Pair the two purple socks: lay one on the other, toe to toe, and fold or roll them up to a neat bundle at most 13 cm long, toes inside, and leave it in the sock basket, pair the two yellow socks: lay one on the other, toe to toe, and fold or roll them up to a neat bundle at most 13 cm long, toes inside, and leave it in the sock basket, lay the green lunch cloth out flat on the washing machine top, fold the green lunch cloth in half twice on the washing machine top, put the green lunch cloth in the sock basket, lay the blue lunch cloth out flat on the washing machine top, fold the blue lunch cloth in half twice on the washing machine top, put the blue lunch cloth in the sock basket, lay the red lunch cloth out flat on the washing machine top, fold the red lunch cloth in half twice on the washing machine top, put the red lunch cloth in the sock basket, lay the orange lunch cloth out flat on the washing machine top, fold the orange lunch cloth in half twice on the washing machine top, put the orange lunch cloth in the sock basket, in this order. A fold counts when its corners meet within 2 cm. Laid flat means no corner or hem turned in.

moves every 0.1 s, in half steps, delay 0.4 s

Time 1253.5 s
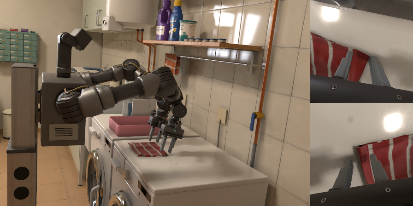C511 R525627612478597492409476466036e512534565 L510627652477597492591524533036e470534680

R492472496504500488500 L492472496504500488500
R486470494504500486500 L486470494504500486500
R482472494504500486500 L482472494504500486500
R484476494504500490500 L484476494504500490500e482470512
R488484496504500494500 L488484496504500494500
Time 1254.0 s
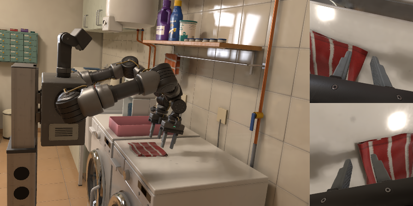C511 R525621612484599495408483466040e511528561 L510622652484599494593517534040e467529683

R494492496502500496500 L494492496
hold
hold
hold
hold
